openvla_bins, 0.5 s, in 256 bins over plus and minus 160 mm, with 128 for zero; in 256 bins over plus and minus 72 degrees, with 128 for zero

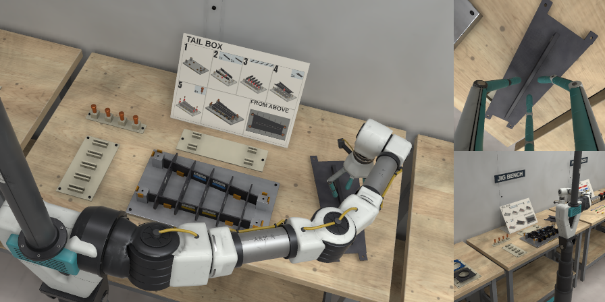R 363 133 1630, -7 58 81, 99 -2 10, 44, tips 0 -28 199, 25 14 199, -25 14 199. Base. Camera 1446, 6 -58 -81

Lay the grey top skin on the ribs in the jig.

128 128 128 128 128 128 64 128 128 128 128 128 128 128 128 128 128 128 128
